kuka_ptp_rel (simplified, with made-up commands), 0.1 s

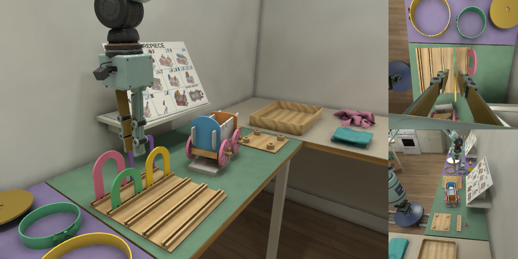R joints -21 47 90 -1 44 -62, 830 306 179, -1 -2 -100, 99 -11 -1, 32. Torso joints 192. Base. Camera 302 731 462, 57 -75 -34, -80 -61 0

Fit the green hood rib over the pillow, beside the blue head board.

PTP_REL {A1 -0.46, A2 0.81, A3 -0.80, A4 -0.10, A5 0.21, A6 -1.71}
